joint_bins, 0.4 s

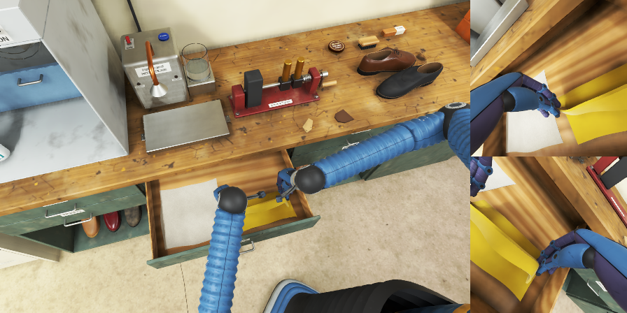R joints 8 62 -42 130 24 -87 96, 438 -353 773, -14 15 -98, 75 -63 -21, 0, tips 14 28 144, 24 43 143, 6 38 141, -10 41 138. L joints 40 7 -66 93 24 -82 39, 585 -204 773, -19 8 -98, -85 49 20, 0, tips 12 -32 144, 24 -45 144, 6 -41 141, -10 -42 137. Torso joints 479. Camera 393 52 1717, 27 -42 -87, -86 -51 -2

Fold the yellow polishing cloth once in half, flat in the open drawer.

128 128 128 128 128 128 128 47 127 110 128 131 153 131 129 148 131 128 147 129 128 128 128 128 128 128 128 45 127 151 129 131 104 131 129 109 131 128 113 128 128
